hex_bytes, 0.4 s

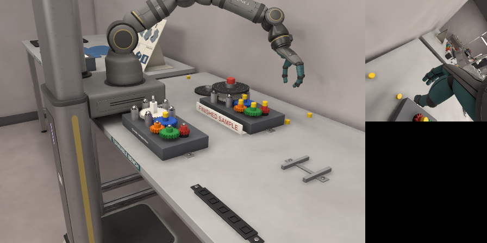R 360 308 1048, 0 100 0, 46 0 -89, 37, tips 13 15 104, 18 64 105, 3 65 105. Base. Camera 457, 0 40 92, 100 0 0

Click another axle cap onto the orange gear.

8057FE80280080080089580080080080080080080080080085F800800
